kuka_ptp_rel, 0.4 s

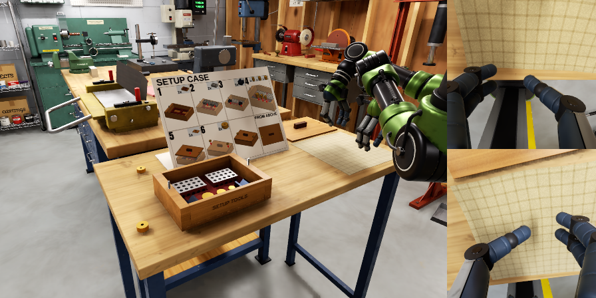R joints -9 20 86 39 -95 109, 583 -74 80, 0 0 -100, -5 -100 0, 31, tips 0 3 139, 12 51 147, -12 51 147. L joints -34 2 109 33 -88 127, 402 -66 78, 0 0 -100, -4 -100 0, 33, tips 0 11 146, 12 -39 147, -12 -39 147. Torso joints 705. Base. Camera -104 721 427, 80 -43 -41, -47 -88 0

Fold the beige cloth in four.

R: PTP_REL {A1 -0.13, A2 -0.07, A3 0.19, A4 -0.08, A5 0.00, A6 0.14}
R: GRIP(31.0)
L: PTP_REL {A1 0.07, A2 -0.16, A3 0.23, A4 0.05, A5 -0.04, A6 -0.04}
L: GRIP(32.9)
SET_base({forward 26.2, left -56.6, turn_left 4.04})
